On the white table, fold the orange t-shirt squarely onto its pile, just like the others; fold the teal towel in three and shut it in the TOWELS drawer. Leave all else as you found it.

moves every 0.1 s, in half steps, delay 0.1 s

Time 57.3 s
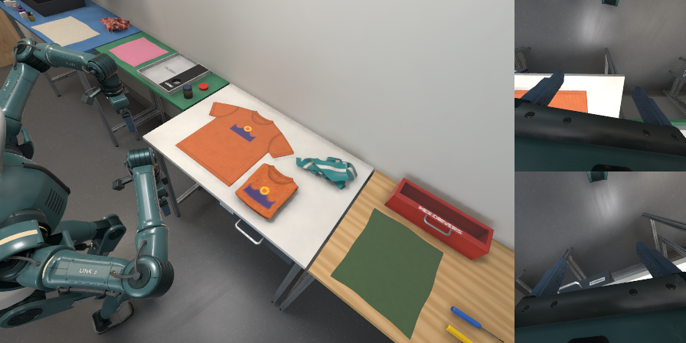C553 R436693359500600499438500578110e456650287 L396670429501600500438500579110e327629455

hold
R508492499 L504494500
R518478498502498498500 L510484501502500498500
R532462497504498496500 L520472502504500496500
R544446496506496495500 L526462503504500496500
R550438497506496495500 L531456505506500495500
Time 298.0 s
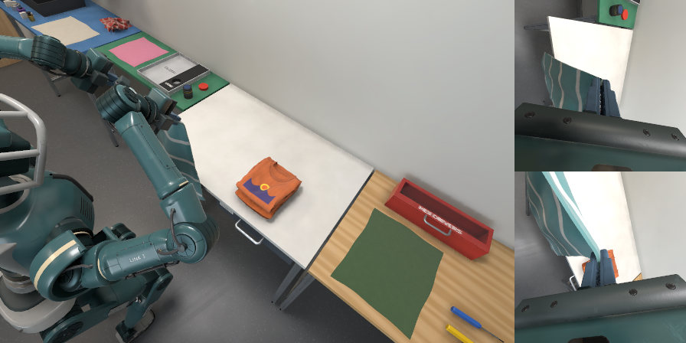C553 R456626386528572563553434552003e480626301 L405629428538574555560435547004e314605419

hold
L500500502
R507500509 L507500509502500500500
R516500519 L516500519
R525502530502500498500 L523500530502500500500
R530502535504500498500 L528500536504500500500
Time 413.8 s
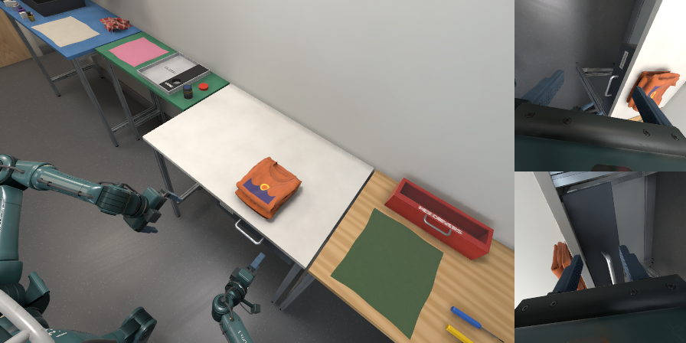C553 R524733324554534577478594474064e531691220 L448688345538588529557453568110e354646347

R487478471492498505537
R487474471493498507500
R487472471493500509500
R487468471491500509500
R489466471489500509500
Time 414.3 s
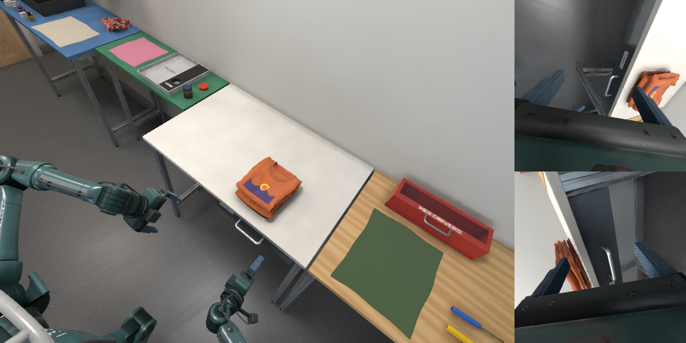C553 R520726315551542575473591468109e534686214 L448688345538588529557453568110e354646347

R491462471489500509500
R493458471489498511500e510458481
R493456471487498511500
R493454471487500511500
R493452471487500513500
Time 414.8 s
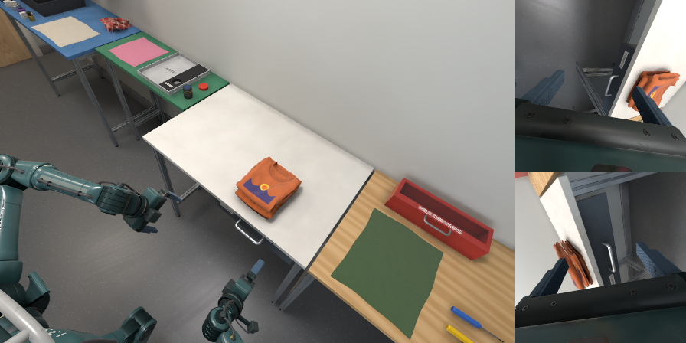C553 R517715307545555570465584457110e537676209 L448688345538588529557453568110e354646347

R495450470485500513500
R495448470485498513500
R495450474485498512500
R496470484491500507500
hold
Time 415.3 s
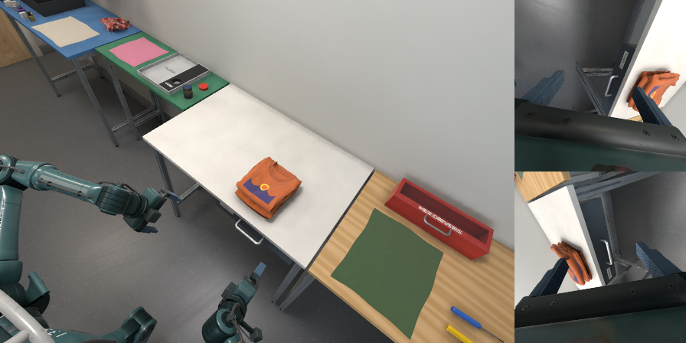C553 R516702299538569562456572447110e538666203 L448688345538588529557453568110e354646347

R500500500
hold
hold
hold
hold
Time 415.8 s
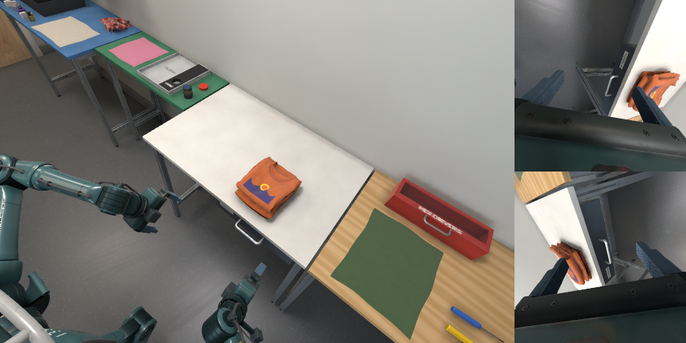C553 R516700298537570561455571446110e538665203 L448688345538588529557453568110e354646347

hold
hold
hold
hold
hold
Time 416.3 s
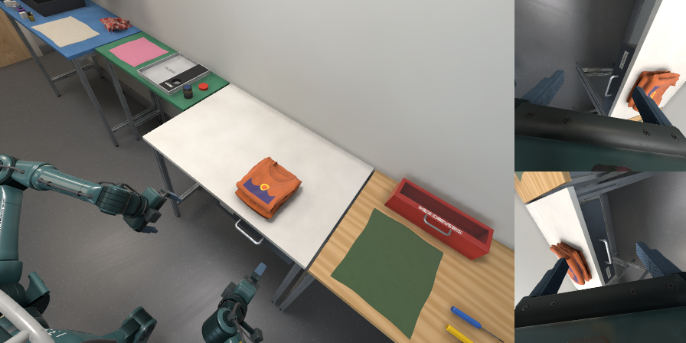C553 R516700298537570561455571446110e538665203 L448688345538588529557453568110e354646347

done
